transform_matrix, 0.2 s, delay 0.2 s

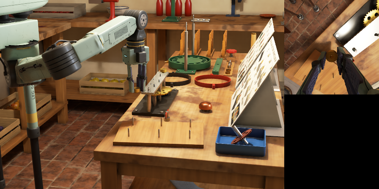R 576 222 125, 0 0 -100, 40 92 0, 27. Base. Camera 1512 -1152 603, -53 80 -29, 84 55 -1
matrix: -0.916 0.402 -0.004 0.576 0.402 0.916 0.003 0.222 0.005 0.001 -1.000 0.125; gripper: 0.027
base: 0.000 0.000 0.000

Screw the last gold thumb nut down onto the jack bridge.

matrix: -0.987 0.158 -0.002 0.587 0.158 0.987 0.004 0.275 0.002 0.004 -1.000 0.147; gripper: 0.000
